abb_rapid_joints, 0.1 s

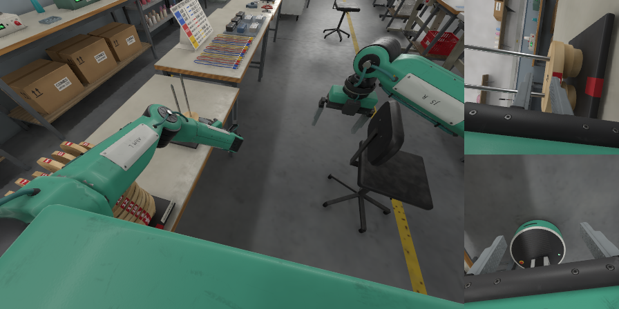R joints 83 41 -75 98 -94 100 -120, 611 -211 1053, 0 1 -100, -9 -100 -1, 110. L joints 72 10 -129 53 -156 101 45, 749 308 835, 47 88 -2, -2 -1 -100, 26. Torso joints 674. Base. Camera 130 14 1457, 59 13 -80, 22 -98 0
T_ROB_R: MoveAbsJ [82.7,41.2,-75.3,97.6,-94.1,100.2,-119.8], vmax, fine, tool0;
T_ROB_R: g_MoveTo 110.0;
T_ROB_L: MoveAbsJ [71.6,9.7,-128.8,52.7,-156.2,101.1,44.8], vmax, fine, tool0;
T_ROB_L: g_MoveTo 25.6;
Set_torso [674.1];
Set_base [0.0,0.0,0.0];

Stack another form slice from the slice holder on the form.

T_ROB_R: MoveAbsJ [82.7,41.2,-75.3,97.7,-94.1,100.2,-119.7], vmax, fine, tool0;
T_ROB_L: MoveAbsJ [77.8,17.5,-128.2,70.0,-155.2,104.0,45.2], vmax, fine, tool0;
